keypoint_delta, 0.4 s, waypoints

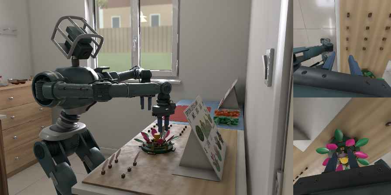R 81 374 1232, 0 100 0, -76 0 -65, 31. L -5 339 1575, 0 100 0, 84 0 -54, 41. Base. Camera 496, 0 17 99, 100 0 0

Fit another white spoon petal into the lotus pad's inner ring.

R501513501496500497504500503 L500500500 B500500500
